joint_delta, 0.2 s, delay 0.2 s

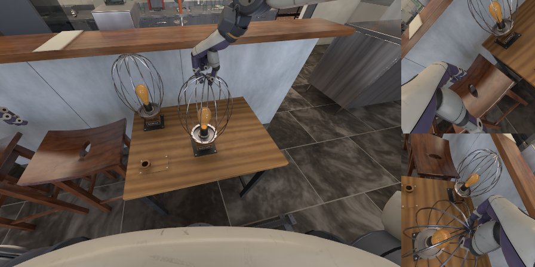R joints 139 25 -127 95 -38 44 165, 531 -24 377, -2 -3 -100, 49 87 -4, 8, tips 14 29 124, 17 59 124, 6 45 63, -10 42 56, -22 42 51. L joints -16 65 66 122 83 -107 10, 338 495 336, 0 0 -100, -100 0 0, 96, tips 15 12 123, 21 -106 124, 4 -106 125, -13 -107 122, -28 -104 102. Torso joints 659. Base. Head -1 51. Camera 127 -2 604, 63 -1 -78, -2 -100 0

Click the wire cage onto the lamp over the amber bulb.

R499500497506497491503492t503519494i503482494m500500501r500500500l500500501 B500500500
